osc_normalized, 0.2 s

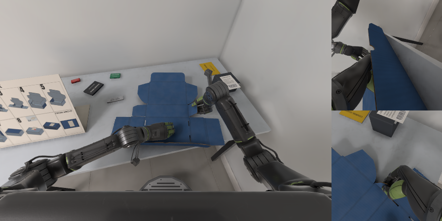R 511 -155 863, 20 60 -77, 30 -79 -53, 0, tips 18 41 122, 21 54 126, 4 52 124, -12 51 120, -27 51 109. L 380 26 815, 58 -3 -81, 1 100 -4, 96, tips 13 10 122, 22 -109 123, 5 -106 125, -13 -107 122, -28 -104 102. Base. Head 0 55. Camera 94 -1 1417, 57 0 -82, 0 -100 0

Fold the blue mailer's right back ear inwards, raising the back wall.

[-0.058, -0.003, 0.017, -0.019, -0.149, 0.041, 1.00, 0.000, 0.000, 0.000, 0.000, 0.000, 0.000, 0.000, 0.000, 0.000, 0.000, 0.000, 0.000, 0.000, 0.000, 0.000, -0.001, -0.002, 0.000, 0.000, 0.000, 0.000, -1.00, 0.000, 0.000, 0.000, -0.003, 0.006, 0.004, 0.000, 0.000, 0.000, 0.000, 0.000, 0.000, 0.000, 0.000, 0.000, 0.000, 0.000, 0.000, 0.000, 0.000]
